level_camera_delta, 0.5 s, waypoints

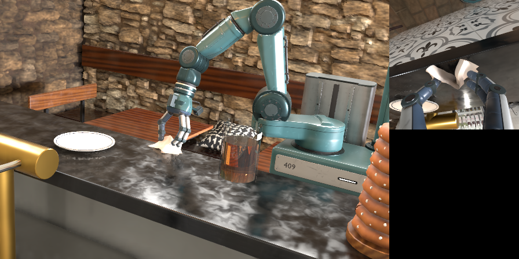R -35 407 1256, -22 93 -30, 73 -4 -68, 44, tips 0 -30 122, 10 29 123, -10 28 123. Camera 435, 2 28 96, 100 -9 0

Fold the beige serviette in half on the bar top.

R501513500500500500499t500500500i500500500m500500500
